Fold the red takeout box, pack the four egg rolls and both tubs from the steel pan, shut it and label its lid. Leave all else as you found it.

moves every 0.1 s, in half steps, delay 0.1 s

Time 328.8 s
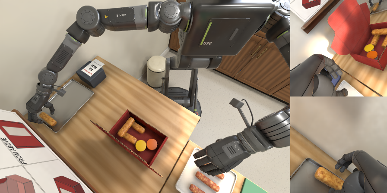C560 R376659310485597479446475420046t515517624i524577625m506578625r490540566l479539560e446587389 L551627261486599493590516540032t515477624i521430625m504429625r488429622l472427610e650596307

hold
R504494501
R504492501
hold
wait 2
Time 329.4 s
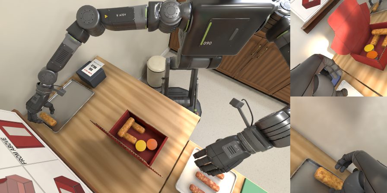C560 R376658310486597479446475420046t515517624i524577625m506578625r490540566l479539560e446587389 L551627261486599493590516540032t515477624i521430625m504429625r488429622l472427610e650596307

R504506501
R504518501
R504524501
R502520502
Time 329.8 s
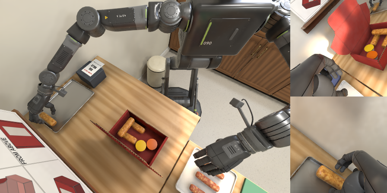C560 R376661310486597479446474420046t515516624i524577625m506578625r490540566l479539560e446587388 L551627261486599493590516540032t515477624i521430625m504429625r488429622l472427610e650596307

R502510502
hold
Rt499499501
hold
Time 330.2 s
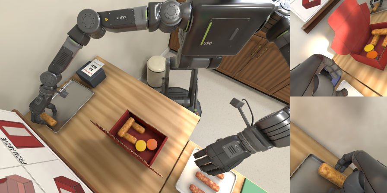C560 R376663310486597479446474420045t516517624i524577625m506578625r490540566l479539560e446589387 L551627261486599493590516540032t515477624i521430625m504429625r488429622l472427610e650596307

Rt499502501i500497500m500498501
R504500497t499504500i500495500m500496500
R501500496t499505500i500495500m500495500
R504500497t499505500i500495500m500495500
Rt500504500i500501500m500495500
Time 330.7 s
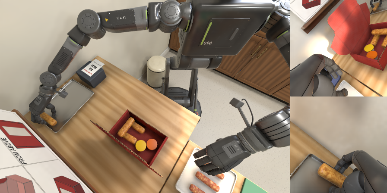C560 R376663310486597479446475420037t515521624i524573625m506574625r490540566l479539560e446589386 L551627261486599493590516540032t515477624i521430625m504429625r488429622l472427610e650596307

Rt500504500m500498500
Rt500504500i500502500m500501500
Rt500504500
Rt500501500i500499500m500498500
Rt501505498i500496499m500496499r500500499l500500499
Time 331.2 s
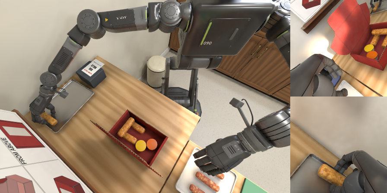C560 R376664310486597479446475420033t515526625i524574626m506573625r490540566l479539560e446589387 L551627261486599493590516540032t515477624i521430625m504429625r488429622l472427610e650596307

Rt501509497i499495499m500494498r500500497l500500497
R504494499t501510497i499495499m500494498l501500497
R504486499r500500497
R504476501r500500497l501501497
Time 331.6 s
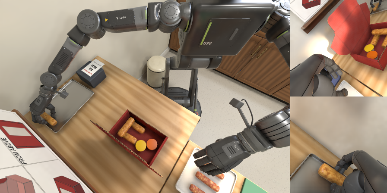C560 R376664310486597479446475420028t515528623i523571625m506571625r490540563l479539557e446589387 L551627261486599494590516540032t515477624i521430625m504429625r488429622l472427610e650596307

R502470502
R503470504m500495499r500500497
R503480504t500508499i500496500r500500497l500500498
hold
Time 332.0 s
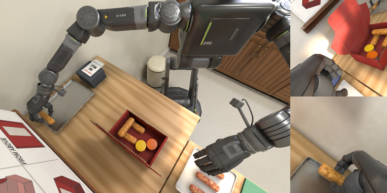C560 R376659310485597479446475420026t516529623i523570625m507570625r491540560l479540554e446587389 L551627261486599493590516540032t515477624i521430625m504429625r488429622l472427610e650596307

hold
Rt500509498i500495499m499494499r499501498l500501498
R504488499
R504456497
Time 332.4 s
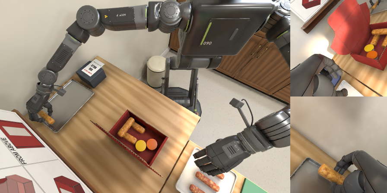C560 R376659310486597479446475420024t515530624i524569625m506569625r490540558l479540552e446587389 L551627261486599494590516540032t515477624i521430625m504429625r488429622l472427610e650596307

R506422497
R518404501502496500500t500510497m500494498r500502499l500501499
R538408506504492499500e502478548
R569434512506486497500
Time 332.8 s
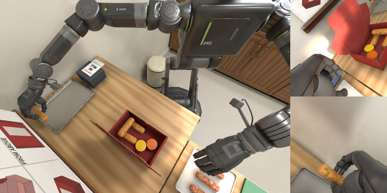C560 R378644309486597480447475419024t515530624i524568625m506568625r490542556l478541551e446583394 L551627261486599494590516540032t515477624i521430625m504429625r488429622l472427610e650596307

R597464520508482497500
R614484525510480496500
R618492526510478496500
R616494525509478494500
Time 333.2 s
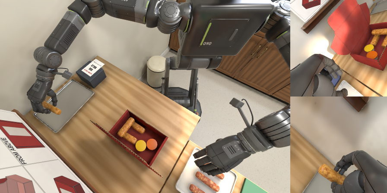C560 R398637314490598484457481412023t515530624i524568625m506568625r490543556l478542551e448576408 L551627261486599494590516540032t515477624i521430625m504429625r488429622l472427610e650596307

R616494523509478494500
R615494521509478494500
R615494521511476494500
R612494515511474494500
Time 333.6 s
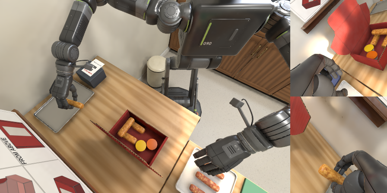C560 R421636318495599489471488405023t515530624i524568625m506568625r490543556l478542551e452568417 L551627261486599494590516540032t515477624i521430625m504429625r488429622l472427610e650596307

R611492505510470496500t499509498i499496499
R606498492508464497500
R602502480506460497500
R598506467506456499500
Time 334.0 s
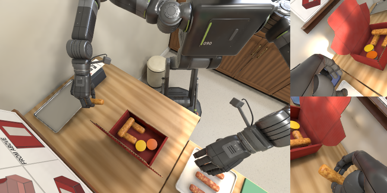C560 R444635319498600494494494400023t514530624i523568625m506568625r490543556l478542551e454566420 L551627261486599493590516540032t515477624i521430625m504429625r488429622l472427610e650596307

R592508456506452499500
R583508449504450499500
R580506446502448500500
R578506446502450500500
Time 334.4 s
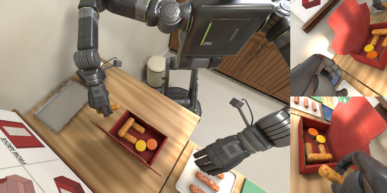C560 R462637310500600498528498404023t514530624i523568625m506568625r490543556l478542551e450572411 L551627261486599493590516540032t515477624i521430625m504429625r488429622l472427610e650596307

R580506446502450500500
R580508448502450500500
R580508448502450502500
R580506448502450502500
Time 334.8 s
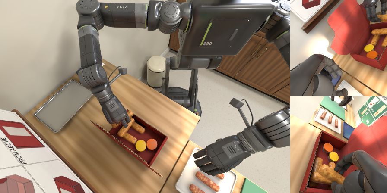C560 R480639297500600500565500424023t514530624i523568625m506568625r490543556l478542551e446585388 L551627261486599493590516540032t515477624i521430625m504429625r488429622l472427610e650596307

R575504451500454500500
R549502469500470500500
R518498489
R502496502
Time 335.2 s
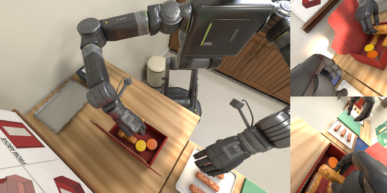C560 R491640289500600501581501441023t514530624i523568625m506568625r490543556l478542551e448591376 L551627260486599494590516540032t515477624i521430625m504429625r488429622l472427610e650596307

hold
hold
hold
R502500502
